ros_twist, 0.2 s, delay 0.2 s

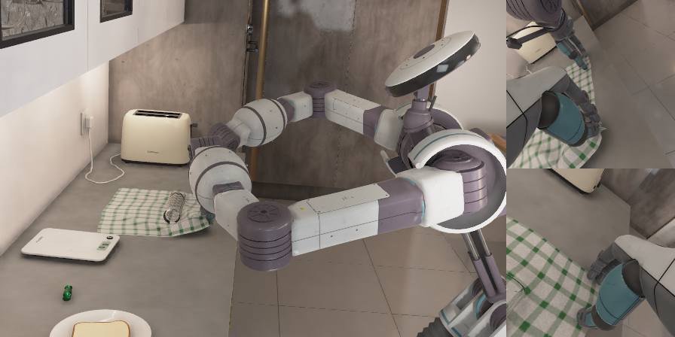R 681 -417 21, 0 2 -100, 3 -100 -2, 56, tips 21 20 153, 30 96 155, 6 96 154. L 671 -131 63, 1 -3 -100, -11 99 -3, 0, tips 23 -50 152, 32 -66 155, 6 -61 152. Camera 523 1632 726, 2 -96 -28, -100 -4 7

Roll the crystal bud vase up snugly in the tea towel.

right_twist: {linear: {x: -0.001, y: 0.002, z: -0.003}, angular: {x: 0.00, y: 0.00, z: 0.00}}
right_gripper: {position: 0.054}
right_thumb: {thumb_x: 0.000, thumb_y: 0.010, thumb_z: 0.001}
right_index: {index_x: 0.000, index_y: -0.011, index_z: -0.001}
right_middle: {middle_x: 0.000, middle_y: 0.000, middle_z: 0.000}
left_twist: {linear: {x: 0.000, y: 0.000, z: 0.000}, angular: {x: 0.00, y: 0.00, z: 0.00}}
left_gripper: {position: 0.000}
left_thumb: {thumb_x: 0.000, thumb_y: 0.000, thumb_z: 0.000}
left_index: {index_x: 0.000, index_y: 0.000, index_z: 0.000}
left_middle: {middle_x: 0.000, middle_y: 0.000, middle_z: 0.000}
